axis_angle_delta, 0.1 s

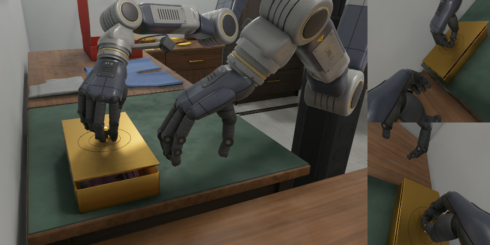R 649 95 79, 12 2 -99, 52 85 8, 0, tips 19 43 122, 23 51 124, 3 58 127, -11 43 119, -27 50 109. L 564 281 112, 0 0 -100, -91 41 0, 59, tips 15 -10 124, 21 -84 125, 4 -84 125, -13 -85 122, -28 -87 109. Base. Camera 804 659 359, -45 -80 -41, -88 48 1

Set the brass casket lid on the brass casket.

right position: 0.1 0.3 -0.1; rotation: -0.66 -0.75 0.06 0.1; thumb: 0.1 2.6 -1.4; index: -0.3 -1.5 -0.7; middle: 0.2 -1.4 -0.6; ring: 0.0 0.2 0.1; little: 0.0 0.0 0.0
left position: 0.0 0.0 0.0; gripper: 6.0; thumb: 0.0 0.0 0.0; index: 0.0 0.0 0.0; middle: 0.0 0.0 0.0; ring: 0.0 0.0 0.0; little: 0.0 0.0 0.0
base: 0.0 0.0 0.0
